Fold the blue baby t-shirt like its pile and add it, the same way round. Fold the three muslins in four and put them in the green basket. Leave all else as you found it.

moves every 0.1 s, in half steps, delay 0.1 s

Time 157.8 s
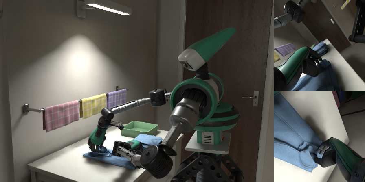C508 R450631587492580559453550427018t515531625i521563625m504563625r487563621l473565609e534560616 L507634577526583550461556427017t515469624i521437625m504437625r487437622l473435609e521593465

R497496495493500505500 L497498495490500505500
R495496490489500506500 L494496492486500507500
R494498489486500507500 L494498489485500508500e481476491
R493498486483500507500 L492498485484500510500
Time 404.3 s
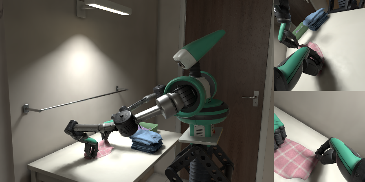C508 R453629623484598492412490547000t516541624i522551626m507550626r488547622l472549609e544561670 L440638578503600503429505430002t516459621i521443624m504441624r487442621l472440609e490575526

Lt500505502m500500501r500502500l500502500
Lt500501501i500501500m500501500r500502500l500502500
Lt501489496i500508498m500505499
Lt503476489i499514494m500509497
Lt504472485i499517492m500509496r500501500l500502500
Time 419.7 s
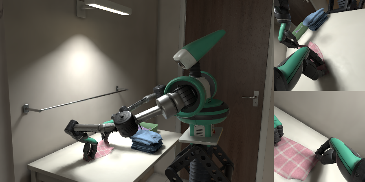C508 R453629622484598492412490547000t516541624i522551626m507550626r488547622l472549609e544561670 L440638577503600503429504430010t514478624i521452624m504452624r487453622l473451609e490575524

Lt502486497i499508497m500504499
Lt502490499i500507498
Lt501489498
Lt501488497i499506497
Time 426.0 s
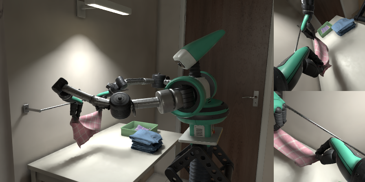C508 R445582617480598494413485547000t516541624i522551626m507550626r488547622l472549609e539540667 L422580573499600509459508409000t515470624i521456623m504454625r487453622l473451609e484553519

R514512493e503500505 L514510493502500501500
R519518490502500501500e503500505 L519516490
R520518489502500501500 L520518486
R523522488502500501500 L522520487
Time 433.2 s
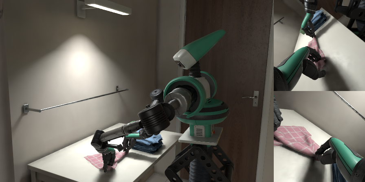C508 R488636593468594506416468545000t516541624i522551626m507550626r488547622l472549609e539567657 L468636543492599511468508406047t515484625i521422625m504422626r488422621l473420609e518553468

L497478497498492499500
L496474499500488497500
L496472502500486497500
L495472503500484497500
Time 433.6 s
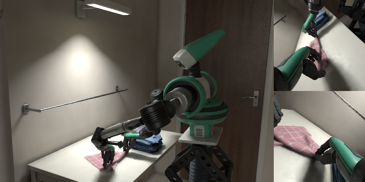C508 R488636593468594506416468545000t516541624i522551626m507550626r488547622l472549609e539567657 L467631542492599510475508404047t515484625i521422625m504422626r488422621l473420609e519548467

L492474506500482497500
L489474512500476497500
L487474518498470496500
L486474522498468496500
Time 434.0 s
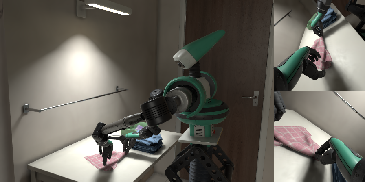C508 R488636593468594506416468545000t516541624i522551626m507550626r488547622l472549609e539567657 L465626544493599509490508401047t515484625i521422625m504422626r488422621l473420609e520545466

L486476525498466496500
L486482525500466497500
L486488525500468497500
L487492524500470497500
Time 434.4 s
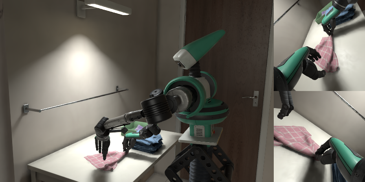C508 R488636593468594506416468545000t516541624i522551626m507550626r488547622l472549609e539567657 L463622548494600506512507401047t515484625i521422625m504422626r487422621l473420609e520544466

L487496524500472497500
L489498522500474497500
L490500521500474497500
L491502519500476500500
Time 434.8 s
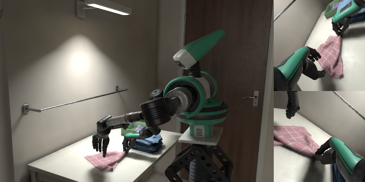C508 R488636593468594506416468545000t516541624i522551626m507550626r488547622l472549609e539567657 L460621553496600504532506405047t515484625i521422625m504422626r487422621l473420609e519547467

L491502519500478500500
L499502541501488498500e497570513
L501500551503494500500e514634523
L495506512501482498500e552672532
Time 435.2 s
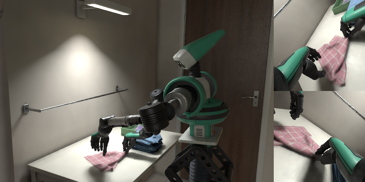C508 R488636593468594506416468545000t516541624i522551626m507550626r488547622l472549609e539567657 L459621561497600504545505411047t515484625i521422625m504422626r487422621l473420609e519563470

L486508483498476499500e565660544
L491510486497478497500e555634561
L495506506498484499500e533598563
L497504513498488499500e519566551
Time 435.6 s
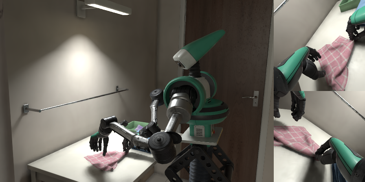C508 R488636593468594506416468545000t516541624i522551626m507550626r488547622l472549609e539567657 L457623560498600504557505418047t515484625i521422625m504422626r487422621l473420609e530591481

L498504511498492499500e508534531
hold
hold
hold
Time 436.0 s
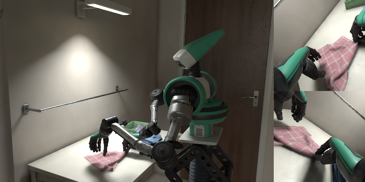C508 R488636593468594506416468545000t516541624i522551626m507550626r488547622l472549609e539567657 L456623562498600504562504421047t515484625i521422625m504422626r487422621l473420609e531596484

L497502500e502508507
L494508500500502500500e505514512
L493514499500504500500e507516517
L491516498e505514515
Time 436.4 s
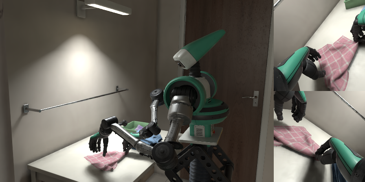C508 R488636593468594506416468545000t516541624i522551626m507550626r488547622l472549609e539567657 L456624561498600504561504421047t515484625i521422625m504422626r487422621l473420609e532597486

L490518496499502502500e504510511
L490520496499502502500
L490520499500502500500
L491520498500502500500
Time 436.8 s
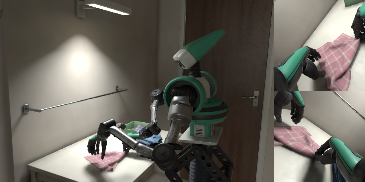C508 R488636593468594506416468545000t516541624i522551626m507550626r488547622l472549609e539567657 L454629561497600503559504420047t515484625i521422625m504422626r487422621l473420609e532599489

L493520499502502501500
L494520498
L496520499500502500500
L496518499
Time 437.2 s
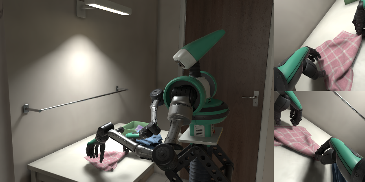C508 R488636593468594506416468545000t516541624i522551626m507550626r488547622l472549609e539567657 L452633561497600504558505419047t515484625i521422625m504422626r487422621l473420609e532600489

L497516500
L497516500
L500514500
L500512500
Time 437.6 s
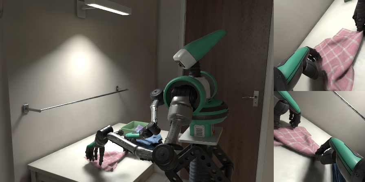C508 R488636593468594506416468545000t516541624i522551626m507550626r488547622l472549609e539567657 L451637560498600504558504419047t515484625i521422625m504422626r487422621l473420609e533601490

L500510500
L500508500
L500508500
hold
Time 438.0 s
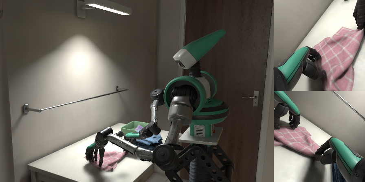C508 R488636593468594506416468545000t516541624i522551626m507550626r488547622l472549609e539567657 L451638561497600504558505419047t515484624i521422625m504422626r487422621l473420609e533601490

Lt501500500
hold
Lt501497500i500503500m500503500r500503500l500502500
Lt500495500i500505500m500505500r500505500l500504500
L500508500i500505500m500505500r500505500l500504500
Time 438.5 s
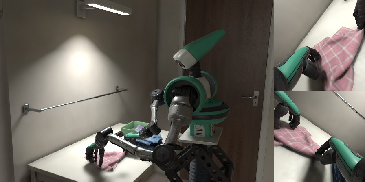C508 R488636593468594506416468545000t516541624i522551626m507550626r488547622l472549609e539567657 L451638561497600503558504419045t515484624i521424625m504424626r487423621l473421609e533601490

Lt500495500i500505500m500505500r500505500l500504500
Li500505500m500505500r500505500l500504500
Lt500495500i500505500m500505500r500505500l500505500
Lt501495500i500505500m500505500r500505500l500505500
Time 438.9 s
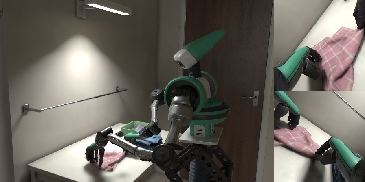C508 R488636593468594506416468545000t516541624i522551626m507550626r488547622l472549609e539567657 L451638561498600503558504419037t514483624i521430625m504431626r488430621l473426609e533601490

Lt501494500i500505500m500505500r500505500l500505500
Lt501494500i500505500m500505500r500505500l500505500
Lt501493500i500506500m500506500r500505500l500505500
Lt500493500i500506500m500506500r500505500l500505500
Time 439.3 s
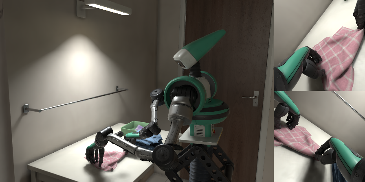C508 R488636593468594506416468545000t516541624i522551626m507550626r488547622l472549609e539567657 L451638561498600503558504419027t515480625i521438626m504438626r488437621l473434609e532601490

L500510500t500493500i500506500m500506500r500505500l500505500
Lt500492500i500506500m500506500r500505500l500505500
Lt501492500i500506500m500506500r500505500l500505500
Lt501491499i500506499m500506499r500505500l500505500
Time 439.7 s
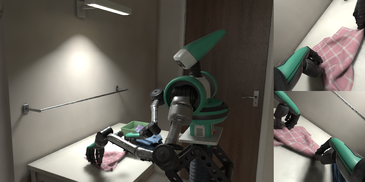C508 R488636593468594506416468545000t516541624i522551626m507550626r488547622l472549609e539567657 L451638561497600503558504419014t514474625i521445626m504445626r487444622l473440609e533601490

Lt501491499i500507499m500506499r500505500l500505500
Lt501497499i500506499m500506499r500505500l500506500
Lm500505500r500505500l500506500
L500508500t501494499m500500499r500505500l500506500
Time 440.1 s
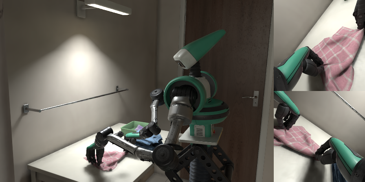C508 R488636593468594506416468545000t516541624i522551626m507550626r488547622l472549609e539567657 L451638561497600503558504419002t515469624i521451625m504452625r487449622l472446610e533601490

Lt501488498i499503499m500500499
Lt502483496i499506498m500501499
Lm500503499
Lt502485495i499508497m500504498
Lm500505498
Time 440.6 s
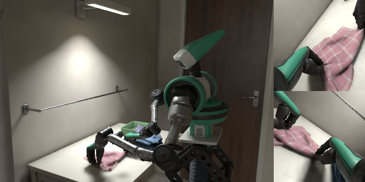C508 R488636593468594506416468545000t516541624i522551626m507550626r488547622l472549609e539567657 L451638561497600504558505419000t514465624i520451625m504451625r487453622l472451610e533601490

hold
Li500508497
hold
hold
Lt502484495
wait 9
L500506500
L500504500
L500502500
R500498500 L498498499
R500496500 L498494499m501505498
R499496502 L498490499
R499494502 L500486500i499509496
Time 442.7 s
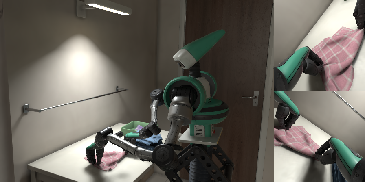C508 R488635593468594506416468545000t516541624i522551626m507550626r488547622l472549609e539567657 L451637561497600504558504419000t514465624i521452625m503452625r487453622l472451610e533601490

R499494502 L500484500
R499492502 L499482502
R497490500 L497482500
R496488502500502500500 L497480497
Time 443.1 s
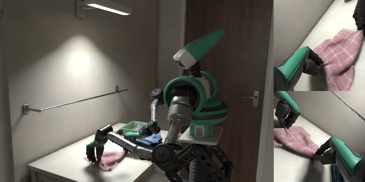C508 R488634594468594506416468545000t516541624i522551626m507550626r488547622l472549609e539566658 L451634561497600504558505419000t514465624i522452625m504452626r487453622l472451609e532600490

R495486503 L497478497
R492482503 L497478497503498500500
R490480505500502500500 L497478497
R490480505 L498480499503498500500
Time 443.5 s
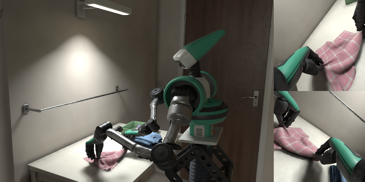C508 R486631594468594507417468545000t516541624i522551626m507550626r488547622l472549609e538565658 L450630560497600504558505419000t514465624i522452625m504452626r487453622l472451609e531599490

R493480505498502499500 L496480499502498501500
R493482505498502499500 L496482499502498501500
R493486505500502500500 L497484500502498501500
R496492502 L500490500
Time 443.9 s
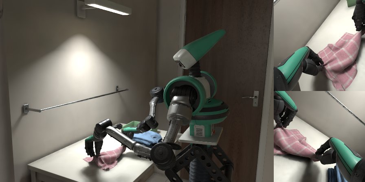C508 R485627595469595506417469547000t516541624i522551626m507550626r488547622l472549609e538563660 L449626560497600506559507420000t514465624i522452625m504452626r487453622l472451609e530599489

hold
hold
hold
L500500500
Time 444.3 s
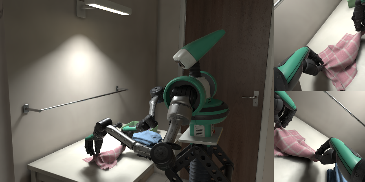C508 R484626595468595507417469547000t516541624i522551626m507550626r488547622l472549609e538563660 L449625560496600506560507420000t514464624i522452625m504452626r487453622l472451609e530599489

hold
hold
R503498500
hold
hold
R500500500
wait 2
R496494502 L497494500500498500500
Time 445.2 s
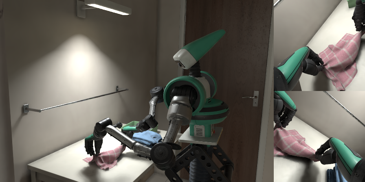C508 R484626595468595507417469547000t516541624i522551626m507550626r488547622l472549609e538563660 L449625560496600506560507420000t514464624i522452625m504452626r487453622l472451609e530599489

R492488503e496488502 L496488499
R488484505e496484502 L493484499502498501500
R485482505 L493482499503498503500
R483478507 L490478499504498501500
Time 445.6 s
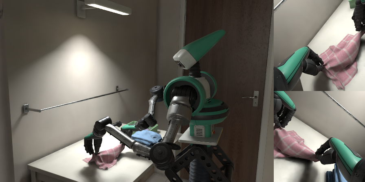C508 R482623596468595507417469547000t516541624i522551626m507550626r488547622l472549609e538561660 L448622560496600507561508421000t514464624i522452625m504452626r487453622l472451609e529599489

R482480508 L490478499504498501500
R479476508 L487476499503498503500
R476474509 L487476499503496503500
R475474510 L486474498503496503500
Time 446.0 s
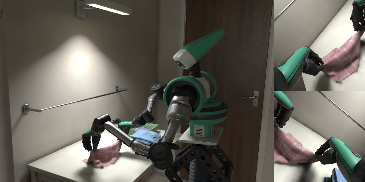C508 R478619598468595507417469547000t516541624i522551626m507550626r488547622l472549609e538559661 L446618560494599509562511422000t514464624i522452625m504452626r487453622l472451609e528598490

R475474510498502499500 L484474500503496503500
R474474512 L484472500503496503500
R472472510e499480504 L484474500506496502500
R471474512e497478503 L483474501506496502500
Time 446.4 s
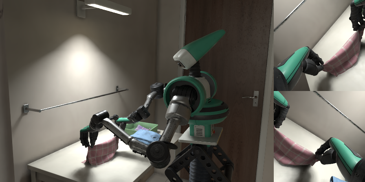C508 R473614600469595506418470548000t516541624i522551626m507550626r488547622l472549609e538557662 L442613560492599512564514424000t514464624i522452625m504452626r487453622l472451609e525597490

R471474509500498500500 L483474501505496504500
R472476510 L483476501505496504500
R472474510498498499500 L483476501505496504500
R474478512 L485478502505496504500
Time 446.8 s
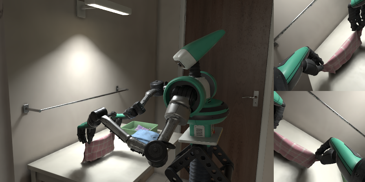C508 R466608602470595506417471547000t516541624i522551626m507550626r488547622l472549609e538552663 L438607560489598516566519427000t514464624i522452625m504452626r487453622l472451609e523597492

R474478512500500497500 L485480502503496503500e492504515
R475480510500498497500 L485480502503496503500e492510522
R475480510498498496500 L487482502503496503500e494512522
R476484509 L487486502503496503500
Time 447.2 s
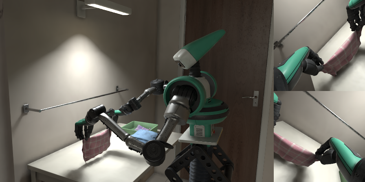C508 R461604605472596505416473546000t516541624i522551626m507550626r488547622l472549609e538550664 L435603561487598518568522430000t514464624i522452625m504452626r487453622l472451609e521598496

R479484508498500499500 L487486502503498503500
R485488505498498499500 L490488502503498503500
R488490505 L493490502503498503500
R492494503
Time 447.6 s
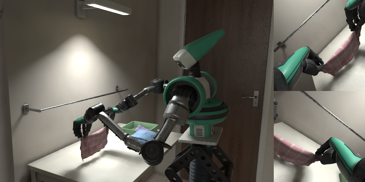C508 R457602606473596504415475546000t516541624i522551626m507550626r488547622l472549609e538549664 L433601561485597519568524431000t514464624i522452625m504452626r487453622l472451609e520598497

hold
hold
hold
hold
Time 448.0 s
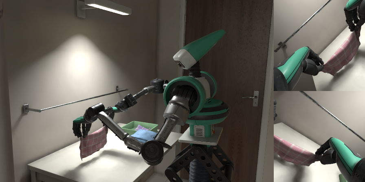C508 R457602606473596504415475546000t516541624i522551626m507550626r488547622l472549609e538549664 L433600561485597520568525431000t514464624i522452625m504452626r487453622l472451609e520598497

hold
hold
hold
hold
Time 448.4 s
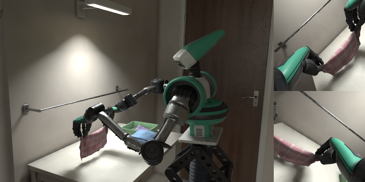C508 R457602606473596504415475546000t516541624i522551626m507550626r488547622l472549609e538549664 L433600561485597520568525431000t514464624i522452625m504452626r487453622l472451609e520598497

hold
hold
hold
hold
